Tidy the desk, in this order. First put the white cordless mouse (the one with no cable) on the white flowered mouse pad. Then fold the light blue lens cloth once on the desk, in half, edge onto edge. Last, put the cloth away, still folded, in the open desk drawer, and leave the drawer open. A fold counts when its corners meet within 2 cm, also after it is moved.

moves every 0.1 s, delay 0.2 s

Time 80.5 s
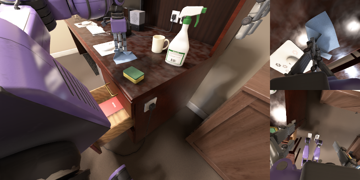C547 R575522301500600500557500418128e594485223 L475571406500600500517500401000e420515342

L503507487
L505506487
L506505487e496496497
L506505487e497497498
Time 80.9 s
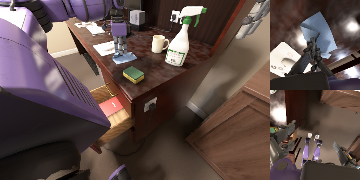C547 R576522301500600500557500418128e594485223 L476574401500600500517500401000e417515341

L505506488
L504504493
hold
hold
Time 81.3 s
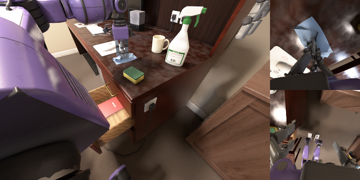C547 R575522301500600500557500418128e594485223 L479576396500600500517500401000e416515340

hold
L500499500500500500526
hold
L500499500
L499499500
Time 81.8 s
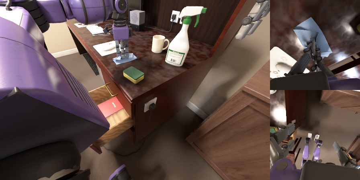C547 R576522301500600500557500418128e594485223 L479576396500600500517500401000e416515340

L499498500
hold
L501499500
hold
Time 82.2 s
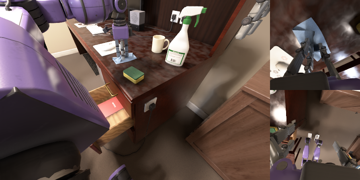C547 R576522301500600500557500418128e594485223 L479576396500600500517500401026e415515340

L500499500
hold
L500500500
hold
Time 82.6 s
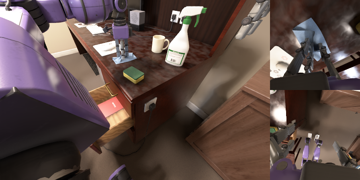C547 R576522301500600500557500418128e594485223 L479575396500600500517500401026e416515340

L500499500
L501491498
L502483496500499500500
L503482496500496500500
L503484499500492500500
L502488502500487500500
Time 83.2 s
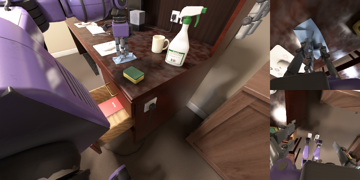C547 R576522301500600500557500418128e594485223 L479573395500600500517500401026e415515340

L501490503500483500500
L501490504500482500500
L502491504500484501500
L501495502500490501500
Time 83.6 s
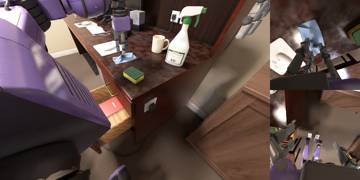C547 R576522301500600500557500418128e594485223 L480566395500600500535500407026e416515341

hold
hold
L500500500
L501500501500499500515
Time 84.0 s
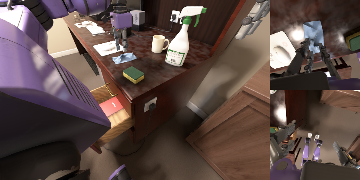C547 R576522301500600500557500418128e594485223 L481563396500600500550500413026e418515341

L502502504500492499500
L502504507500485499500
L502505508500482500500
L503506507501481500500
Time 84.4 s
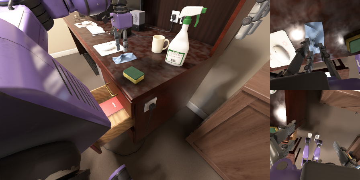C547 R576522301500600500557500418128e594485223 L481564397500600500557500418029e419514342

L503506507501481499500
L502507506501482499500
L502512505500487500500
L501517505500492500500
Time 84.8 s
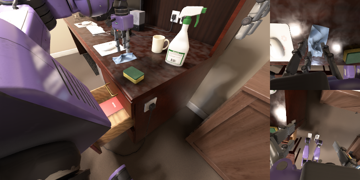C547 R576522301500600500557500418128e594485223 L482566401501600501578500437041e420514343

L501518503
L500517501e499498499
L500514500e499498499
L500511500e499499499
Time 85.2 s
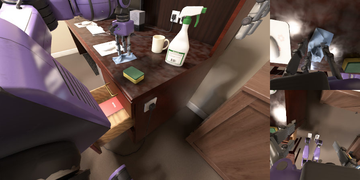C547 R576522301500600500557500418128e594485223 L483572402501600501584500446041e422514343

L500507500
hold
L500502500500499500500
hold
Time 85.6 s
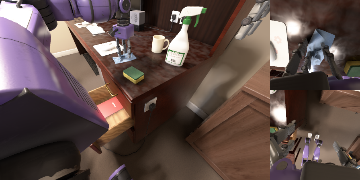C547 R576522301500600500557500418128e594485223 L483577402501600501584500446041e422514343

hold
L502502499500496500540
L505503499500493500500
L507503499500492500500
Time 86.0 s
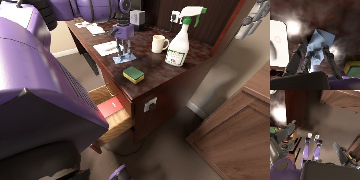C547 R576522301500600500557500418128e594485223 L483577402501600501585500447041e422514343

L507504499500493500500
L507505499500494499500
L506505499500495499500
L504503500
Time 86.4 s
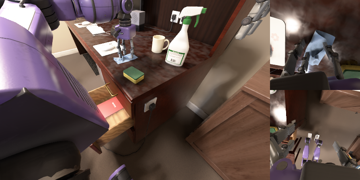C547 R576522301500600500557500418128e594485223 L485577402500600501590500457068e423514344

L502502500500499500500
hold
hold
L501492500
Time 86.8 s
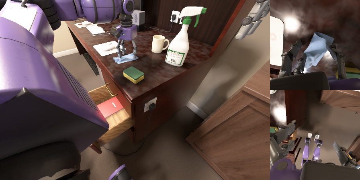C547 R576522301500600500557500418128e594485223 L487578402500600501592501460081e424514344

L500482500500501499500
L497478498500504500500
L494482496500508500500
L492488495500512500500
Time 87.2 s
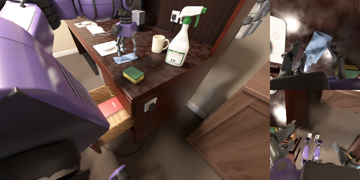C547 R576522301500600500557500418128e594485223 L487573402501600501591500459081e424514344

L490493495500515500500
L489495494499517500500
L489495493499517500500
L489495493500517501500e490500495
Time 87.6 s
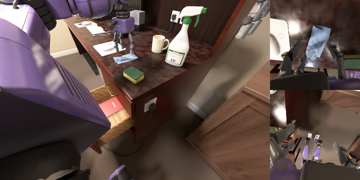C547 R576522301500600500557500418128e594485223 L483568399501600501581500442081e420514342

L488495493500517501500e490499495
L489496493499517500500e490501495
L489496494499517500500e491501495
L489496494500517501500
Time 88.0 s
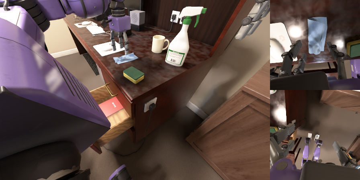C547 R576522301500600500557500418128e594485223 L478566396500600501563500423081e416515340

L489496494500516501500
L493497496499510500500
hold
hold
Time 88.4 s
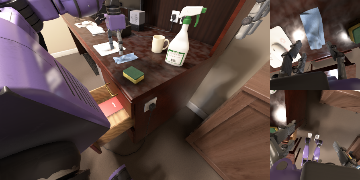C547 R576522301500600500557500418128e594485223 L473564393500600500542500409081e411515338

hold
L499501499500489500460
L498502498500478500460
L497503497500475501460
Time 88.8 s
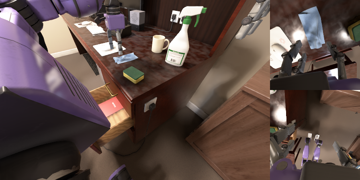C547 R575522301500600500557500418128e594485223 L473564393500600500542500409081e411516338

L498503497500475501500
L498502498500475500460
L497502498499476500460
L497503498499476500463e498496498
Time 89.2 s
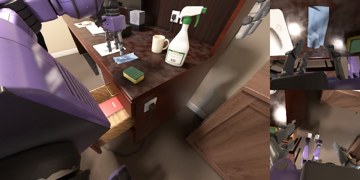C547 R575522301500600500557500418128e594485223 L472565392499600500574500433059e410516337

L498503498500475500500
L498502497500475500500
L498502497500475500500
L498503498499475500500
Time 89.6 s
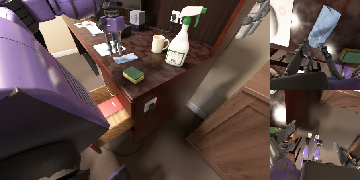C547 R576522301500600500557500418128e594485223 L471567391500600499594500465024e409515336

L498503499499476500500
L498505498500478500500
L498507498500482500500
L498511498500489500500
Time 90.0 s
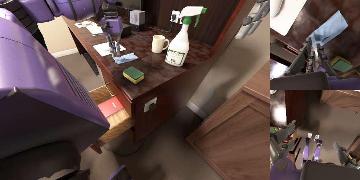C547 R576522301500600500557500418128e594485223 L470568390500600498600500502012e408516335

L499516499
L499516500
L500513500
L500510499e501496500
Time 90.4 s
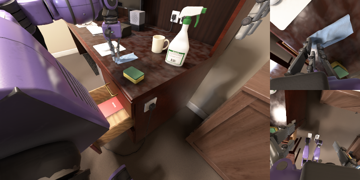C547 R576522301500600500557500418128e594485223 L469573390500600498599500515012e406516335

L500508500
L500505500
hold
hold
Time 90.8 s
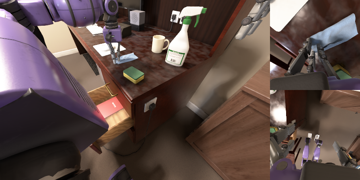C547 R576522301500600500557500418128e594485223 L469577390500600499599500515012e406516335

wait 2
L501502499499502500524
L503502498499505500500
L506502495499509500500
L508502493500512500500
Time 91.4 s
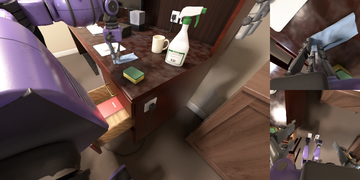C547 R576522301500600500557500418128e594485223 L469577389500600499599500514012e406516335

L508501492500513500500
L508502492499513500500
L507502493499512499500
L507502494499511499500
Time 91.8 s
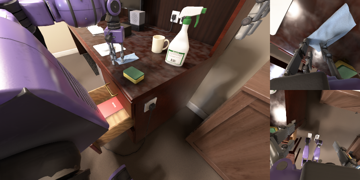C547 R576522301500600500557500418128e594485223 L472577387499600499600501499035e407516335

L505502496499507500500
hold
hold
hold
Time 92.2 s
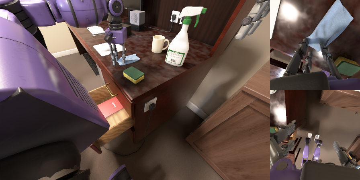C547 R576522301500600500557500418128e594485223 L475577385499600499599501484036e407516335

L500491500
L500482500
L500486500
hold
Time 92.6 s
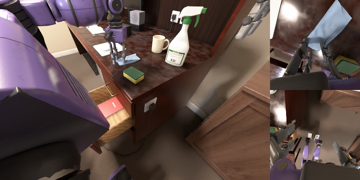C547 R576522301500600500557500418128e594485223 L475574384499600499599500484036e407516335

hold
hold
L509499506500496500530
L517498512501491500500
L521498514502489500500
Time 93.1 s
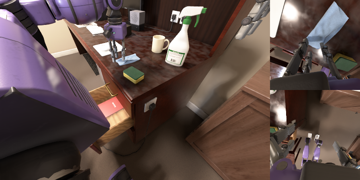C547 R576522301500600500557500418128e594485223 L475572384499600498599500484036e408516335

L520498514502490500500
L518501513502491499500
L515506511502491499500
L509511507
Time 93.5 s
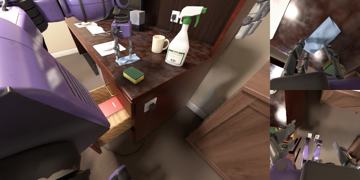C547 R575522301500600500557500418128e594485223 L483571390499600500600501498066e416515340

L503513503
L500512500
L499510499500500500500
L500506500
